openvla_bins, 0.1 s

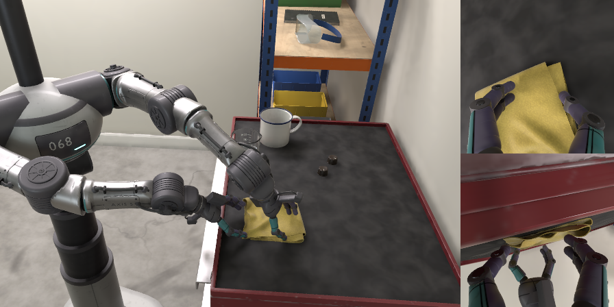R 22 136 835, 81 35 47, -8 -73 68, 60, tips 0 -36 96, 8 35 97, -8 35 97. L 118 144 829, 49 66 57, -35 75 -56, 49, tips 0 30 96, 8 -30 97, -8 -30 97. Camera 1573, 1 -82 -57

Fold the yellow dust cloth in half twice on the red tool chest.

127 128 127 128 126 130 183 128 128 128 128 128 128 128 128 128 127 128 128 128 126 129 164 128 128 128 128 128 128 128 128 128
